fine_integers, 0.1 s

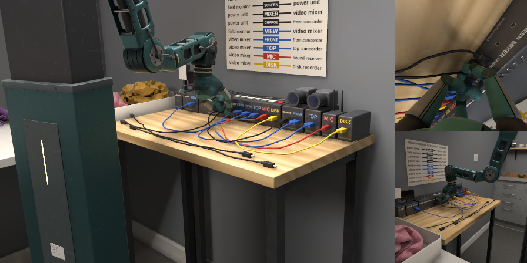R 499 -35 36, 55 -14 -83, 80 -19 56, 17, tips 0 30 106, 9 5 152, -9 5 152. Base. Camera -724 -786 355, 79 55 -26, 56 -83 -5
49874,-3480,3602,20619,16242,4969,1665,0,2955,10592,882,509,15200,-878,507,15249,0,0,0

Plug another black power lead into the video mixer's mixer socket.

51144,-3796,3809,20536,16153,5079,1757,0,2855,10392,1082,609,15400,-815,528,15311,20,0,-2
